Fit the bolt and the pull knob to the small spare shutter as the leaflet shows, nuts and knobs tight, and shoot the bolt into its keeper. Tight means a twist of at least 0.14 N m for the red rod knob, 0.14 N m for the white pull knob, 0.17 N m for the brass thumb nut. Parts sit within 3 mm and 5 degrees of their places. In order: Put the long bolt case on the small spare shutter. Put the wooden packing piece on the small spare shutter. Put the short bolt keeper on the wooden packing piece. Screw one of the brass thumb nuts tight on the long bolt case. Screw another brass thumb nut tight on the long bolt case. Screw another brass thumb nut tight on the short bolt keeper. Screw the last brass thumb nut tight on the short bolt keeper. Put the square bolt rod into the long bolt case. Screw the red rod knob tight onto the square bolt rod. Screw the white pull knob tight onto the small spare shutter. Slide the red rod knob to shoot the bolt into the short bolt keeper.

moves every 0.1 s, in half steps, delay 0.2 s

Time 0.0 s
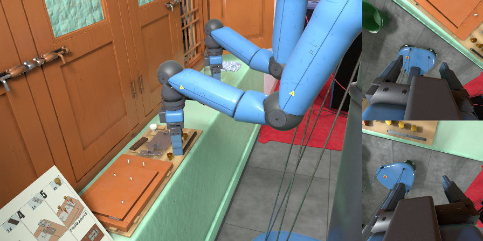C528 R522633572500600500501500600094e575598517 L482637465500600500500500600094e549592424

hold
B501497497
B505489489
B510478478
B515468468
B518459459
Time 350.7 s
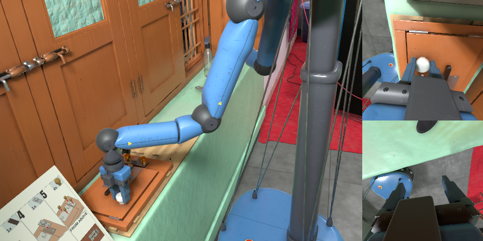C528 R555668684500600500547500588094e582630612 L429685463500600500427500568034e506626486

L500496500500618500500
L500496500500618500500
L500496500500618500500
L500496500500618500500
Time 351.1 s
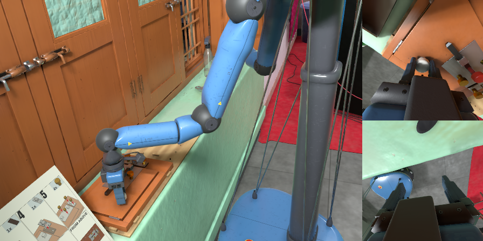C528 R555668684500600500547500588094e582630612 L429685463500600500508500600034e506626485

L498498499500618500500
L498496499500618500500
L498496499500618500500
L498496499500618500500
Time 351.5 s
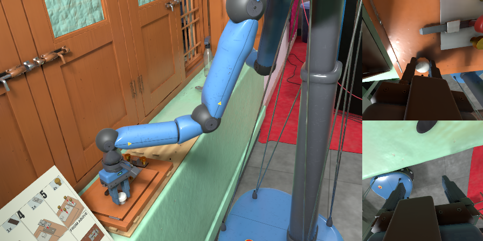C528 R555668684500600500547500588094e582630612 L429685463500600500583500556034e505626485

L500496500500620500500
L501498498500622500500
L501498498500620500500
L500498500500622500500
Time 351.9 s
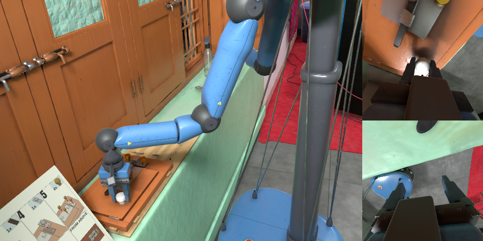C528 R555668684500600500547500588094e582630612 L429685463500600500596500471035e505626485

L501498503500614500500
L501498503502570501500
L500500500502526501500
hold
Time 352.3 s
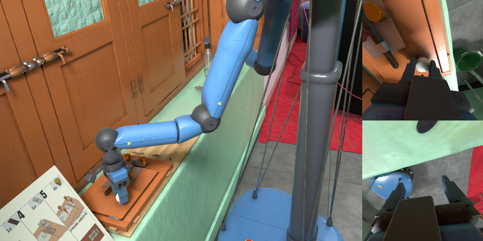C528 R555668684500600500547500588094e582630612 L429685463500600500552500414034e506626485

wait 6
L499502502500502500514
L499502502500502500509
hold
hold
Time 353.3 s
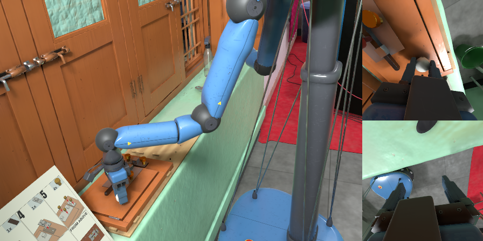C528 R555668684500600500547500588094e582630612 L429685463500600500550500413034e505626485

hold
hold
hold
L503498499
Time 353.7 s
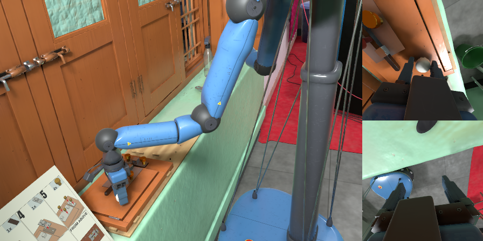C528 R555668684500600500547500588094e582630612 L429685463500600500549500413043e505626485

hold
hold
hold
L500484500
L499466502500498500493
